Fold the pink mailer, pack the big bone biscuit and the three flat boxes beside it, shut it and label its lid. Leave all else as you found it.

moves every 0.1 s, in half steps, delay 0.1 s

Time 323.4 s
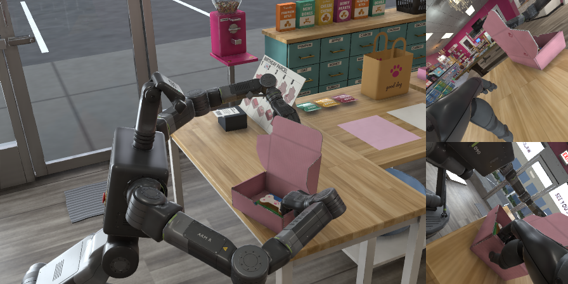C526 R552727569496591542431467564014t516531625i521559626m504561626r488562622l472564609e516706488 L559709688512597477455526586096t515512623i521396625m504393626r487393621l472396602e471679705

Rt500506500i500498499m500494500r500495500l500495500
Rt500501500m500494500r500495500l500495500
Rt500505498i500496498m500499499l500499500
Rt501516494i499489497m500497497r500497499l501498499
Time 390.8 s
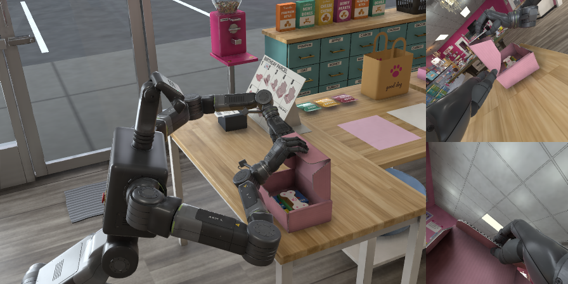C526 R565684608593513535512401505000t516540624i522552624m505552625r488552621l472551609e525704511 L555721670510597477459525588027t556396574i527357596m504352608r482355597l460377585e467685708

L549522494503504501500
Rt504532484l500499500 L541528484
L541538467502502499500
L544546455m500501500
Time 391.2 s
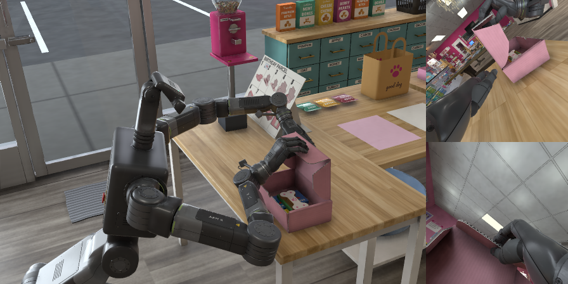C526 R565684608593513535512401505000t516540624i522552624m505552625r488552621l472551609e525704511 L566725670509597477462524589028t556396574i527357596m504350606r482355597l460377585e480686699

L545544446m500497496
L542540443
L536530439e539510453
L528522435
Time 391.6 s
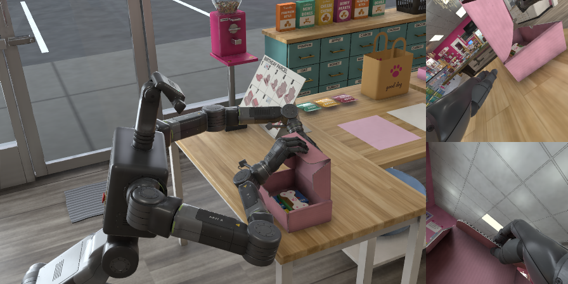C526 R565684608593513535512401505000t516540624i522552624m505552625r488552621l472550609e525704511 L576735660509597478463524590028t556396574i527357596m504351607r482355597l460377585e489691689

L523514431
L515514427
L510508431
L504502437
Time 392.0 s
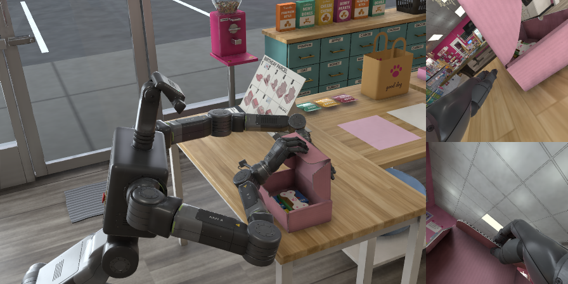C526 R565684608593513535512401505000t516540624i522552624m505552625r489552621l472550609e525704511 L581739646509597478463524590028t556396574i527357596m504350606r482355597l460377585e494693682

L495498449
L491498461e500494500
L493498479
Lm500501500
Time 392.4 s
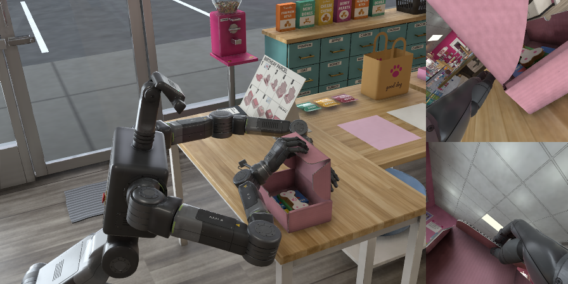C526 R565684608593513536512401505000t516540624i522552624m505552625r489552621l472550609e525704511 L581740635509597478463523590028t556396574i527357596m504350606r482355597l460377585e495693681

Lm500497496
Lm500496495
hold
hold
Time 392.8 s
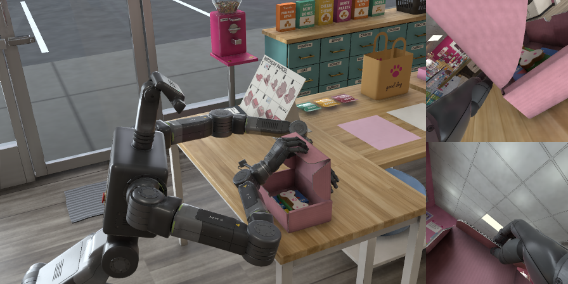C526 R565684608593513535512401505000t516540624i522552624m505552625r489552621l472550609e525704511 L581740634509597478463524590028t556396574i527357596m504350607r482355597l460377585e495692681

R503502501497500510500t502525489i498490496m500487493r500496498
R503498501494500519500t501509497i499497499m500495498r500499499 Lm500501500
R503496501492500526500t500499500i500501500m500501500r500501500l500501500 Lm500497496
R502496499491500529500i501500500m499500500e506474500
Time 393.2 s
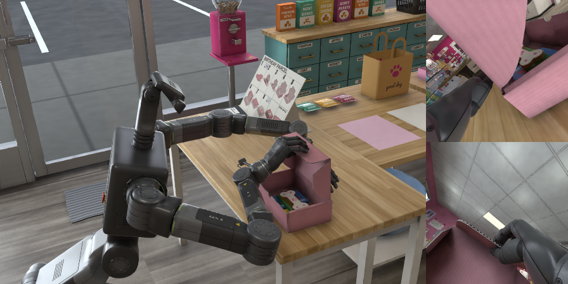C526 R565683608592518535517402507000t516539625i521552624m506552625r488552621l472550609e525703511 L581740634509597478463524590028t556396574i527357596m504350607r482355597l460377585e495692681

R500492500489500529500i501500500m500500499r500501500l500502500
R500490500489500529500m500499499l500501500
R497486499489500529500t500498499i500502499m500502499r500503500l500504500
R495484498491500529500i499502499m500503499r500504500l500504500
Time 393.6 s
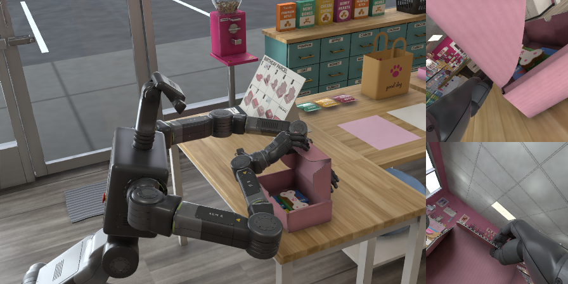C526 R565682608586538533535407514002t516537625i523554625m505555626r488554621l472552609e526697511 L581740634509597478463524590028t556396574i527357596m504350606r482355597l460377585e495692682

R495482498490500527500t499492499i499509499m500509499r500510500l500510500e505464507
R493480498491500522500t499497500i499507500m499506500r500504500l500506500
R490482495492502520500t499493501i499510501m499508501r500508500l500509500
R487488494493500517500t500490500i499511501m499509500r499510500l500512500
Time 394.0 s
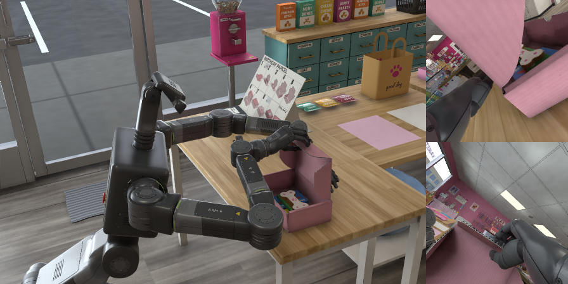C526 R564680608578556530552417520015t515532624i522561624m505562625r488562621l472560609e527690512 L581740634509597478463524590028t556396574i527357596m504350606r482355597l460377585e495692682

R490492497496500512500t500485500i500515501m500514500r500513500l500514501
Rt500483500i500517500m500515500r500515500l500515501 L497498499
R497498499t500487500i500511500m500512500r500512500l500515500
Rm500507500r500509500
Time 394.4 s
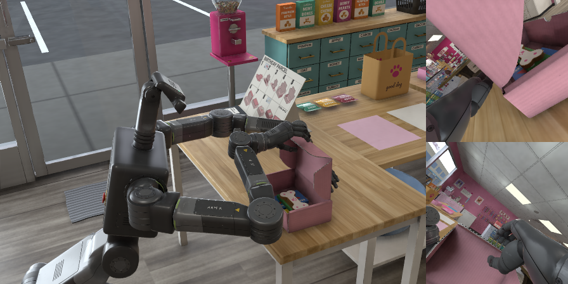C526 R562679608572563528559423523043t515518624i521577625m504576625r488575622l472575610e528688513 L581740634509597478463524590028t556396574i527357596m504350606r482355597l460377585e495692682

hold
hold
R494504496
R489510491500498500500
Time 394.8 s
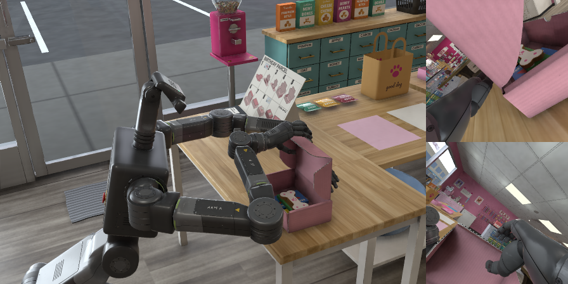C526 R562679607572563528559422523057t515511624i521583625m504583625r488583622l472585609e528688513 L581740634509597478463524590028t556396574i527357596m504350606r482355597l460377585e495692682

R483516489
R481518488499498503500
R480520490e496504489
R478518491498498505500
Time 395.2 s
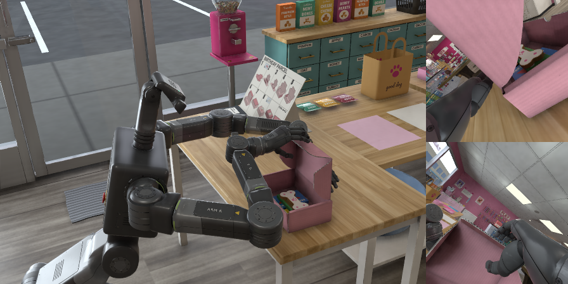C526 R560682606572564528559423524057t515511624i521583625m504583625r488583622l472585609e527690511 L581740634509597478463524590028t556396574i527357596m504350606r482355597l460377585e495692682

R478518491498500505500
R478520491498500507500
R478518491498500505500
R476516487498500505500
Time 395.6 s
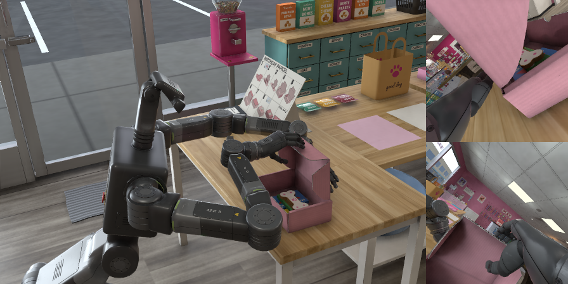C526 R555686604569566528562425525058t515511624i521584625m504584625r488583622l472585609e527691509 L581740634509597478463524590028t556396574i527357596m504350606r482355597l460377585e495692681

R476516487498500505500
R476516487498500505500i500499500
R475516490498500505500
R475516490i500498500m500497500 Lm500501500
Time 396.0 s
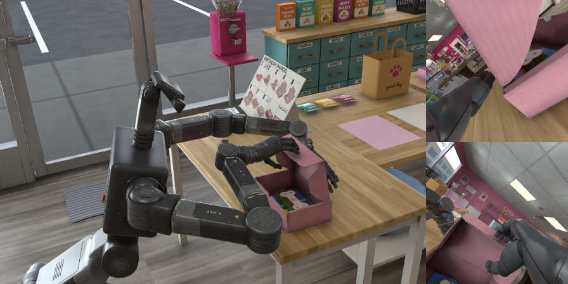C526 R550690602567569527564427526059t515511624i521584625m504585625r488583622l472585609e526692508 L581740634509597478463524590028t556396574i527357596m504350606r482355597l460377585e495692681

R476516491499500504500 Lm500497496
R478516491499500504500e502502499 Lm500496495
R478518493498500505500m500496500
R478520493498500505500
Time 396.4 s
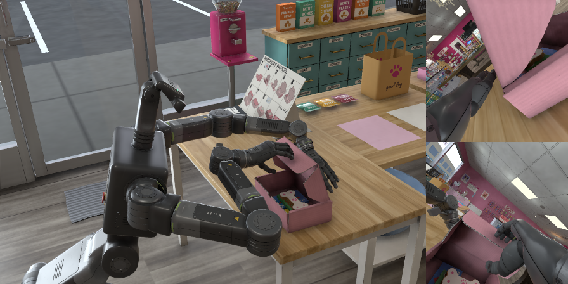C526 R546693600566571527565429527058t515511624i521582625m504585625r488583622l472585609e526694508 L581740634509597478463524590028t556396574i527357596m504351607r482355597l460377585e495692681

R478518493498500505500i500501500m500495500
R478518491498500505500i500501500 Lm500501500
R483514493m500495500 Lm500497496
R490512495499500504500
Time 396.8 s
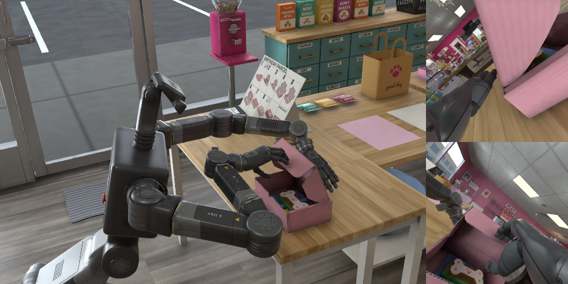C526 R541697598564573526567431528058t515511624i521583625m504583625r488583622l472585609e526695508 L581740634509597478463524590028t556396574i527357596m504350607r482355597l460377585e495692682

hold
R497502499
hold
hold
Rm500499500 L499480503
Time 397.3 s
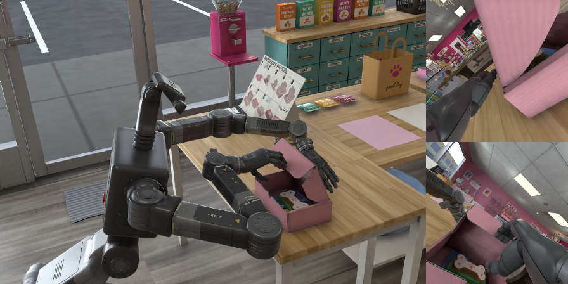C526 R540699597562574525568433528057t515511624i521583625m504581625r488583622l472585609e526696508 L581740634509597478463524590028t556396574i527357596m504350606r482355597l460377585e495693682

L500460506
L497440510
L493432509
Rm499499500 L486426507500498500500e491462511
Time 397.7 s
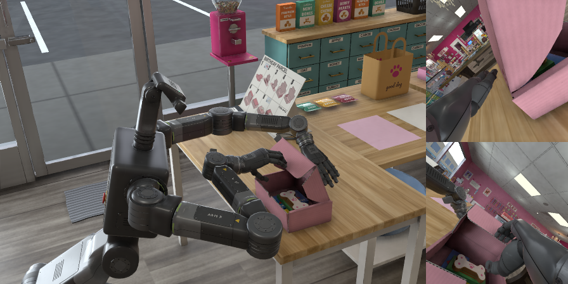C526 R540699597562574525569433528057t515511624i521583625m504582625r488583622l472585609e526696508 L581733635509597478463524590028t556396574i527357596m504350606r482355597l460377585e495690683

Rm499500500 L480426503
L470428500500498500500
Rm501501500 L463434498
L463440496500498500500e476468527
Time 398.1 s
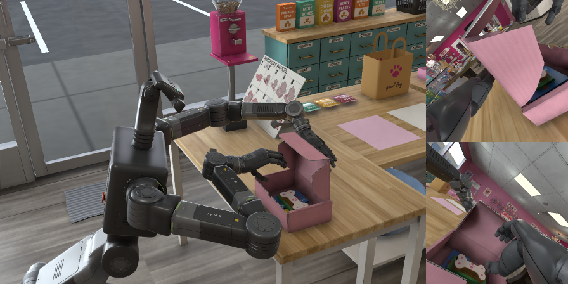C526 R540699597562574525569433528057t515511624i521583625m503581625r488583622l472585609e526696508 L578718636509597478462524589028t556396574i527357596m504350606r482355597l460377585e491682687

Rm501501500 L464448493t499499500
Rm500501500 L467460490
L473472490t501500500
L477488489
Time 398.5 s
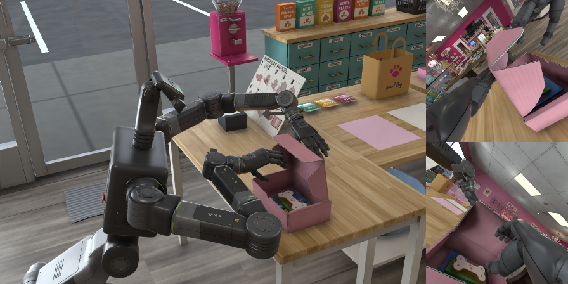C526 R540699597562574525569433528057t515511624i521583625m504582625r488583622l472585609e526696508 L571708635510597478461524589027t554396575i527357596m504350606r482355597l460377585e486676692

R497500499 L480498490
R492504496 L480504490t502501499
R488510496 L478504493t503501499
R485512494498500501500 L478506491
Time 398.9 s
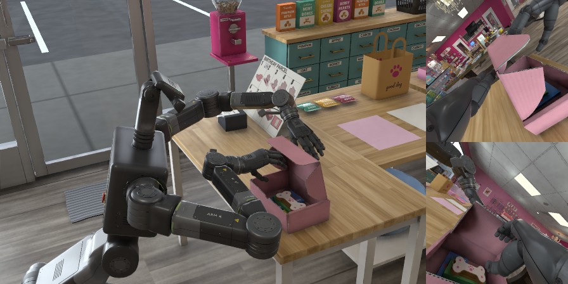C526 R540699597562574525569433528058t515511624i521583625m504583625r488583622l472585609e526696508 L567707634510597478461524589027t554395574i527357596m504350606r482355597l460377585e484676695

R485514493497500503500 L475510490t502501500
R483516493498500505500 L475514490
R482522491498500505500 L473516488e487500513
R483524493499500504500 L475516488t502501501m500501500
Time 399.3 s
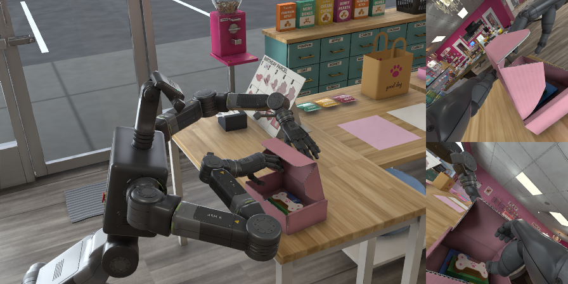C526 R537703596561576524570435529058t515511624i521583625m504583625r488583622l472585609e525698508 L562709632509597478461524589027t554395574i527357596m504350606r482355597l460377585e481677698

R483526493499500504500 L475516490t503501501m500497496
R483526493498500505500e497510497 L477516489m500496495
R485528493496500508500 L475518490
R489524493498500507500 L480518490t503501500
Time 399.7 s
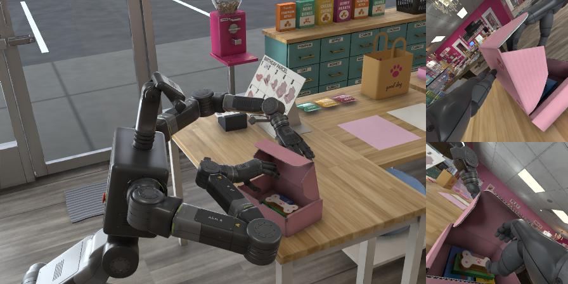C526 R533709595558578523572437530058t515511624i521583625m504583625r488583622l472585609e525701508 L557713630509597478461524589027t555396574i527357596m504351607r482355597l460377585e478677700

R492524494498500507500 L482518491
R495516498 L490510495m500501500
Lt503501500m500497496
hold
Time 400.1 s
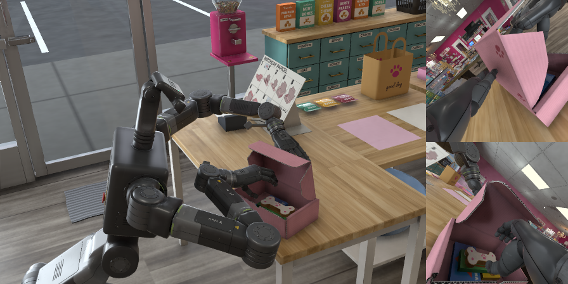C526 R532714594555581522575441531058t515511624i521583625m504583625r488583622l472585609e524704508 L554717629509597478461524589028t556396574i527357596m504350607r482355597l460377585e476679702

hold
Lt503502500
Lt501501500
hold
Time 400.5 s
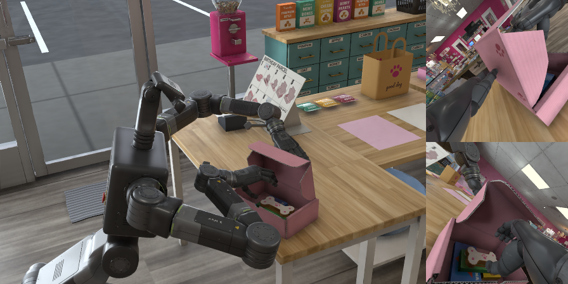C526 R532714594555581522575441531058t515511624i521583625m504583625r488583622l472585609e524704508 L554717629509597478461524589028t558397574i527357596m504350606r482355597l460377585e476679702

L497498497
Lt502501501
hold
hold
R508498510 L507496508t499500500
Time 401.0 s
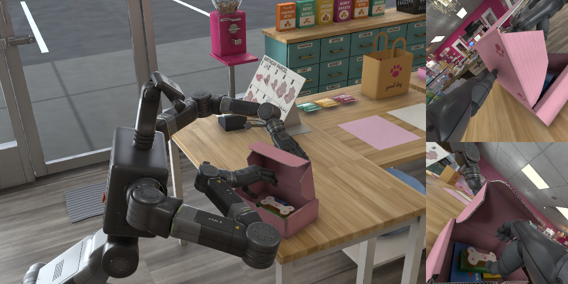C526 R532714594555581522575441531058t515511624i521583625m504583625r488583622l472585609e524704508 L554717629509597478461524589029t557397575i527357596m504350606r482355597l460377585e476679702

R519500523 L516496522t498499500
R524502532 L524494534
R524502532e505494521 L530492538
R523500530 L534492537
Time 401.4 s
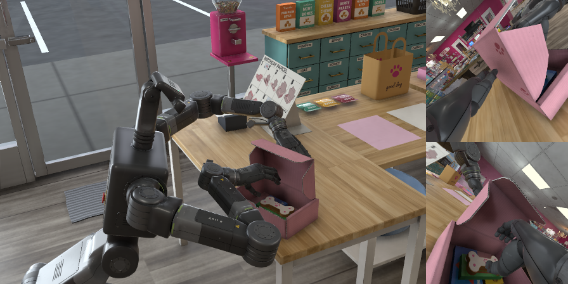C526 R535714598555581522575441531058t515511624i521583625m504583625r488583622l472585609e525704511 L557716633509597478461524589028t556397575i527357596m504350606r482355597l460377585e477680701

R523500530 L536492530
R523502530 L538492523499498498500e523498480
R522500528 L541488520497494499500t501500500
R521498518 L543484513497494497500
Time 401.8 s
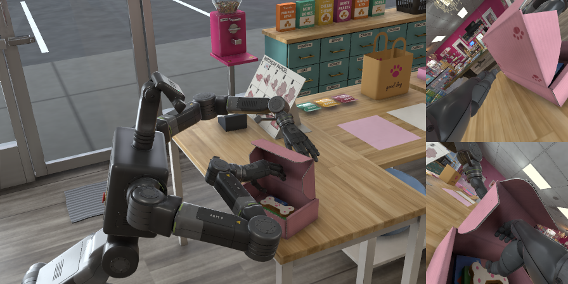C526 R540715605555581522575441531058t515511624i521583625m504583625r488583622l472585609e526703515 L565715640510597478461524589028t556396575i527357596m504350606r482355597l460377585e480680698

R520500508 L543482508497494497500
R525498504 L545476501497494497500t497499500
R529496505 L546472497497492499500
R532496506 L545472491497492499500
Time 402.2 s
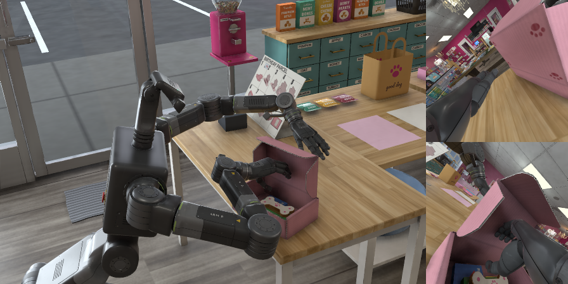C526 R546715609555581522575441531057t515511624i521582625m504583625r488583622l472585609e526703516 L575711642512596475457528586028t556396575i527357596m504350606r482355597l460377585e487680691

R532496506 L544472487497494497500t501500500
R534498505e503492497 L535478486497496497500
R534498505 L526482489e524488471
R534498507 L514488493499498498500t501500500
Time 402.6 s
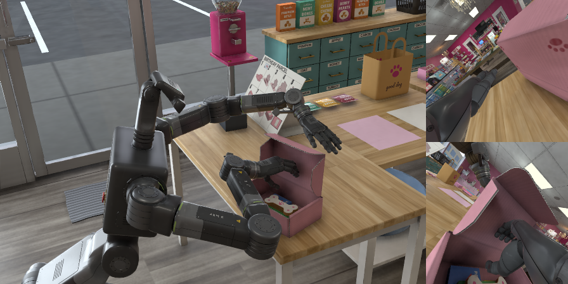C526 R552715610555581522575441531057t515511624i521582625m504583625r488583622l472585609e526702516 L583707640514595473454530583028t556396575i527357596m504350606r482355597l460377585e492679685

R534496507i500502501
R532496508
R530498507e498494501 Lt497499500
R530500507i500502500
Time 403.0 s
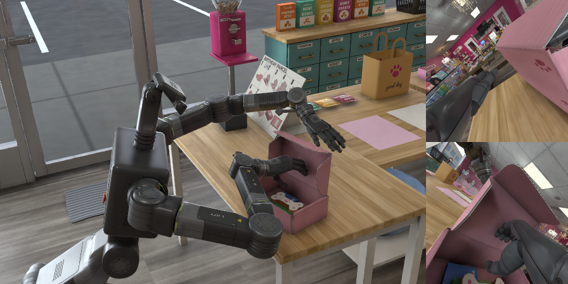C526 R559715612555581522575441531057t515511624i521582626m504583625r488583622l472585609e527702516 L586706640515595473453531583028t557397574i527357596m504350606r482355597l460377585e494677684

R527500505
R520502504 Lt501500500
R516498503i500501499
R509496501
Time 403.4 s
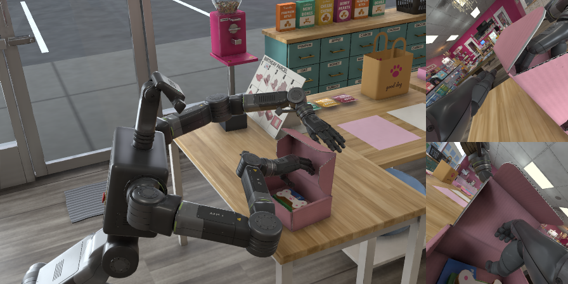C526 R565715614555581522575441531058t515511624i521583626m504583625r488583622l472585609e526701516 L586706640515595473453531583027t554396574i527357596m504350606r482355597l460377585e494677684

Lt501500500
hold
hold
R477496489 Lt497499500
